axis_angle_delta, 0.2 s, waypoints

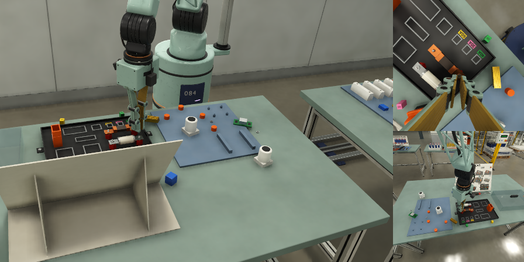R 567 -394 856, 0 1 -100, -60 80 1, 9. Base. Camera 1671 -718 1617, -74 37 -56, 38 92 10

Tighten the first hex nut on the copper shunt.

position: 0.0 -0.1 0.1; rotation: -0.06 -0.04 -1.00 7.0; gripper: 2.4
base: 0.0 0.0 0.0
